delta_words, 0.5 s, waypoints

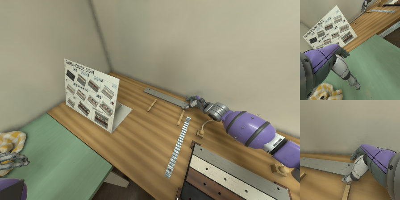R 238 502 440, -61 71 35, 50 0 87, 45, tips 15 6 125, 15 87 125, 6 43 73, -10 40 65. L -458 393 28, 0 100 0, -50 0 -86, 96, tips 15 12 123, 21 -106 124, 4 -106 125, -13 -107 122. Base. Head 0 47. Camera 501, 0 73 69, 100 0 0

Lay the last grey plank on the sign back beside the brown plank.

R left 8 up 64 near 14 tipaway 0 close 1t499501500i500500500m500501500r500500501 B500500500 E500500
